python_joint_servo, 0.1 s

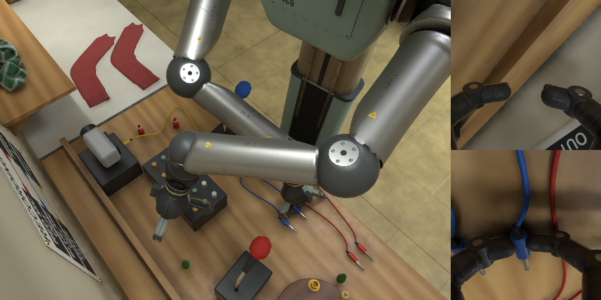R joints 59 -9 -121 83 -46 -28 9, 280 165 3, 2 24 -97, -98 21 3, 6, tips 0 -17 128, 23 103 128, 0 6 131, -23 91 139. L joints 76 5 -102 77 -60 -33 1, 602 -53 160, 43 -7 -90, 83 42 36, 25, tips 0 23 129, 23 -102 130, 0 -21 130, -23 -101 131. Torso joints 883. Base. Camera 737 265 1004, -41 -34 -85, -63 78 -1
right.servo_j([1.038, -0.164, -2.107, 1.441, -0.797, -0.490, 0.150])
right.gripper.move(0.006)
right.move_thumb(0.000, -0.017, 0.128)
right.move_index(0.023, 0.103, 0.128)
right.move_middle(0.000, 0.006, 0.131)
right.move_ring(-0.023, 0.091, 0.139)
left.servo_j([1.328, 0.091, -1.782, 1.348, -1.050, -0.579, 0.013])
left.gripper.move(0.025)
left.move_thumb(0.000, 0.023, 0.129)
left.move_index(0.023, -0.102, 0.130)
left.move_middle(0.000, -0.021, 0.130)
left.move_ring(-0.023, -0.101, 0.131)
torso.move(0.883)
base.move(0.000, 0.000, 0.000)

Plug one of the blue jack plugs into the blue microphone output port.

right.servo_j([1.056, -0.143, -2.071, 1.535, -0.858, -0.556, 0.240])
right.gripper.move(0.000)
right.move_thumb(0.000, 0.000, 0.117)
right.move_index(0.023, 0.097, 0.134)
right.move_middle(0.000, -0.020, 0.108)
right.move_ring(-0.023, 0.087, 0.141)
left.servo_j([1.328, 0.090, -1.781, 1.348, -1.051, -0.579, 0.013])
left.move_thumb(0.000, 0.022, 0.129)
left.move_index(0.023, -0.103, 0.129)
left.move_ring(-0.023, -0.104, 0.128)
